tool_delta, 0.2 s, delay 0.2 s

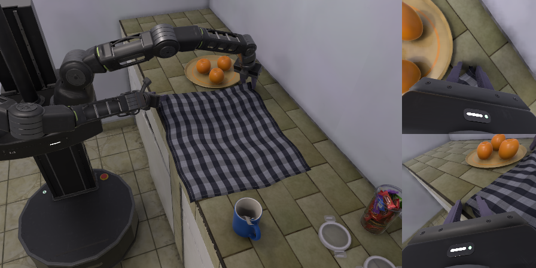R -166 861 1122, 30 50 81, 94 -1 -35, 41. L 238 862 1222, 19 93 33, 87 0 -50, 40. Camera 879, 2 70 72, 100 -2 0

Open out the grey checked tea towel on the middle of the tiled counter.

R496501501501499500460 L499500502500500500460
